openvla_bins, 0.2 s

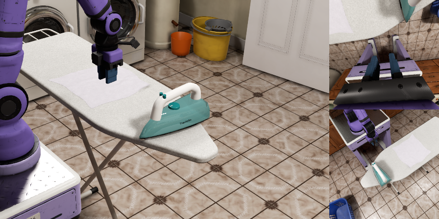R -183 -106 1670, -4 85 52, 69 40 -60, 26. Camera 1881, 4 -85 -52

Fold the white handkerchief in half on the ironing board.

107 116 156 127 127 127 72
